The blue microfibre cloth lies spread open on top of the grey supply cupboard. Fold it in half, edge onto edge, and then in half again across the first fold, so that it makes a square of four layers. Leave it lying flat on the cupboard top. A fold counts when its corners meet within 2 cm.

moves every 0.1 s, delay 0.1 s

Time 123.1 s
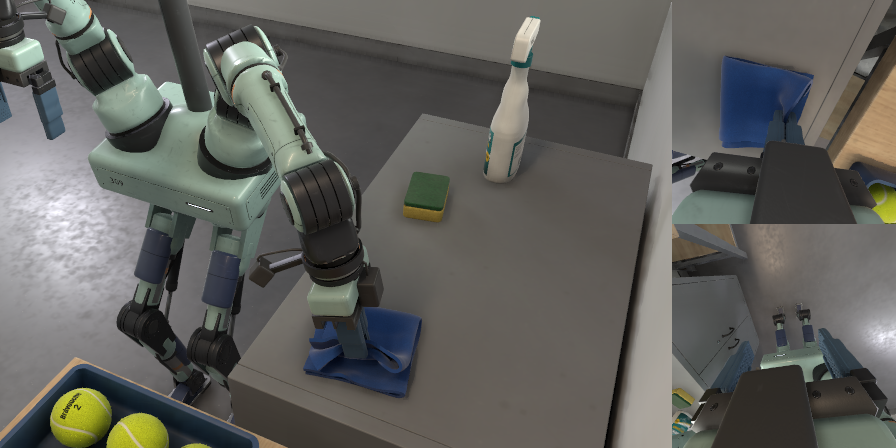C539 R387623463500600500410500543094e364571534 L507658389520598495475500403006e468597462

L503492511
hold
hold
hold
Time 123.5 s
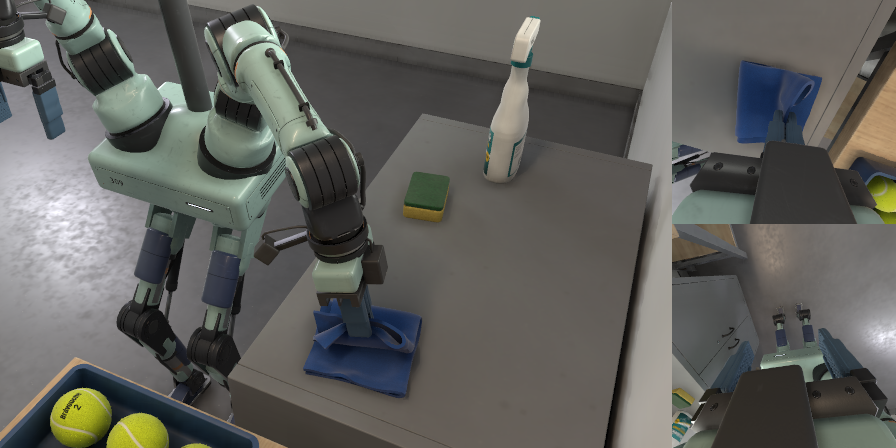C539 R387623463500600500410500543094e364571534 L508654393520598495475500403006e468592466

L498505496
L496510492
L495516489
L496518488
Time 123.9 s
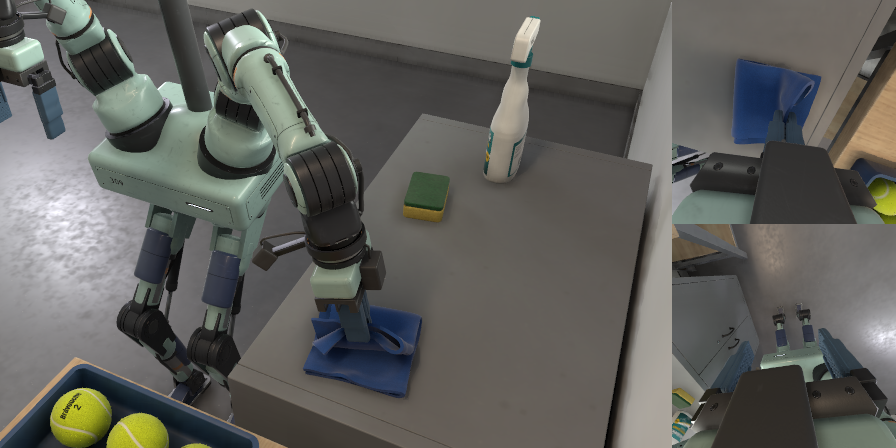C539 R387623463500600500410500543094e364571534 L507657392520598495475500403006e468594465

L498518491
L498515494500500500516
L498510496
L498504495500500500507
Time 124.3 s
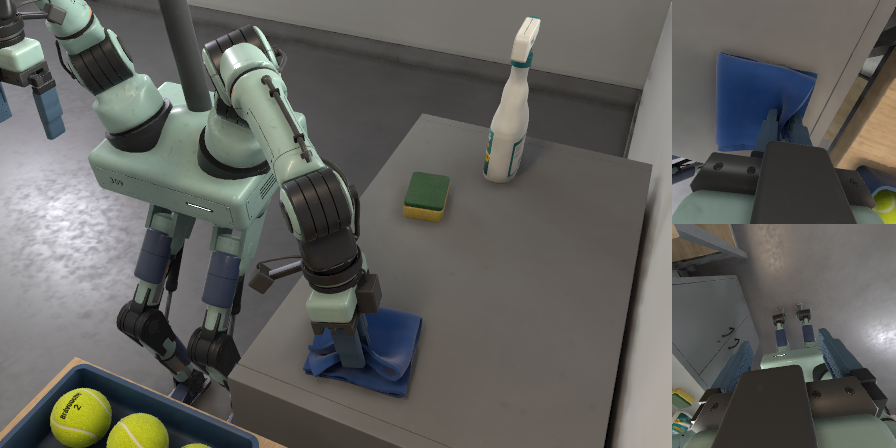C539 R387623463500600500410500543094e364571534 L506662389520598495475500403022e468598461

L498498494
L498494493500500500497
L497487494
L495482496500500501500
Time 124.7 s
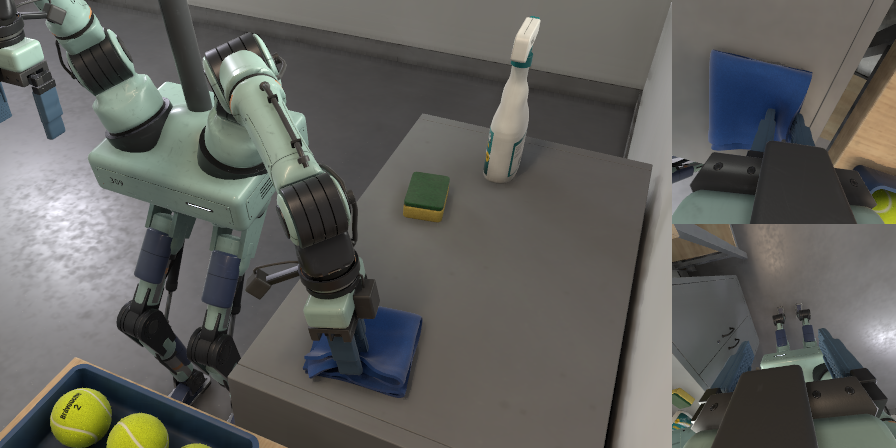C539 R387623463500600500410500543094e364571534 L505662387520598495475500403025e468600460

L489479500501500506500
L482481504501500512500
L477487506501500515500
L475494506501500514500
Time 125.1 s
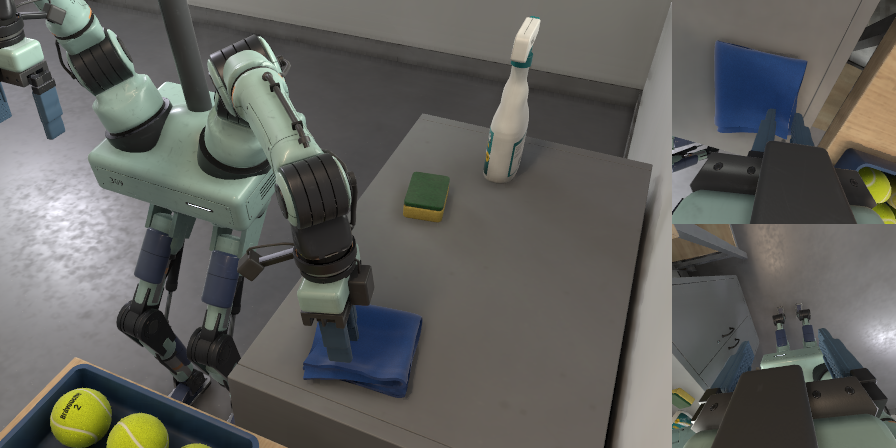C539 R387623463500600500410500543094e364571534 L501655387512599496475499403025e469601460

L482498504501500510500
hold
L498500501
hold
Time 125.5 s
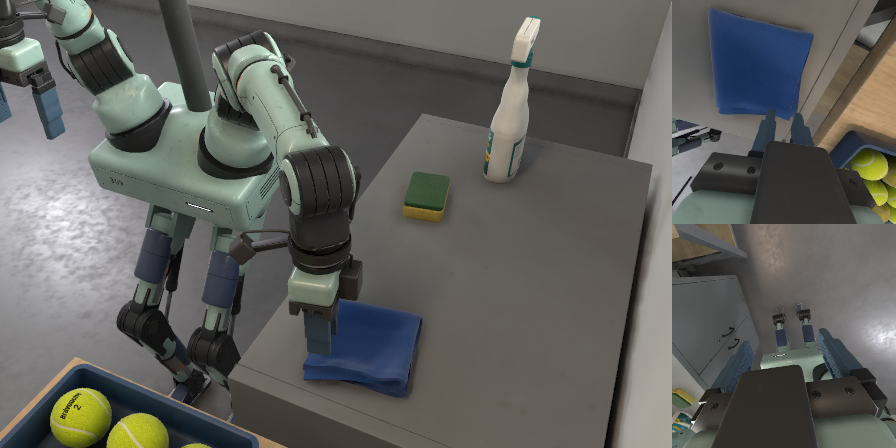C539 R387623463500600500410500543094e364571534 L496654388501600497476497403025e471600461

hold
L496508499501500500482
L493516497502500500500
L492523498503500500500
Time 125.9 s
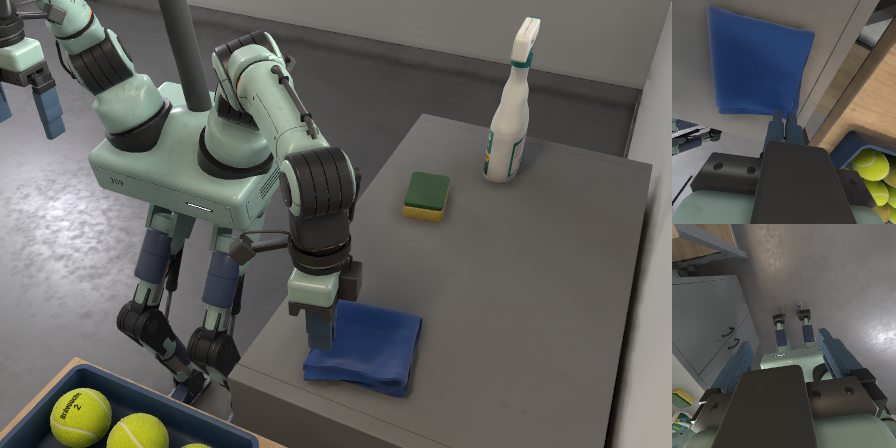C539 R387623463500600500410500543094e364571534 L495655388501600497476498403003e471599461

L494523499
L497519500
L498515500501500501500
L500509500
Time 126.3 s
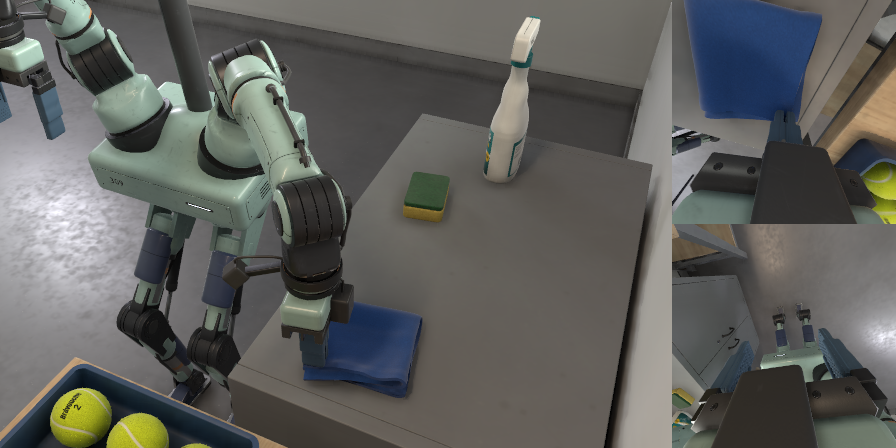C539 R387623463500600500410500543094e364571534 L493663388501600500476500403003e469602459

L500505500
L500502500
L500500500
L499492500
L500483500
